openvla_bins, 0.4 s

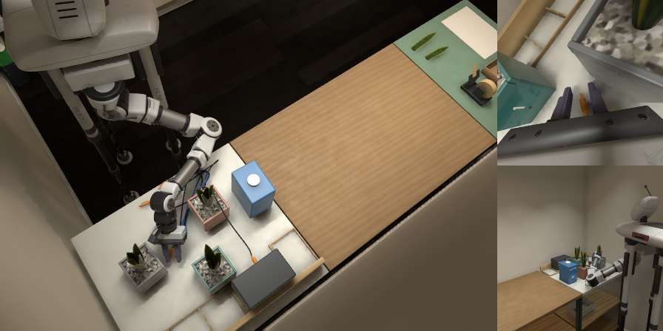R -263 325 1409, 9 91 40, -99 2 17, 30. Base. Camera 1465, 4 -42 -91

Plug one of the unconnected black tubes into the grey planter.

115 98 130 149 123 135 69 128 128 128
